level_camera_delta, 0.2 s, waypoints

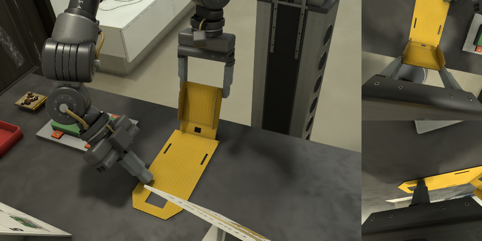R -127 552 447, 58 76 -28, 44 0 90, 0. L 6 469 622, -10 97 -22, -90 0 44, 91. Base. Camera 570, -7 67 74, 100 10 0

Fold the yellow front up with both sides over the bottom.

R501508501501500501500 L498499496500500500496
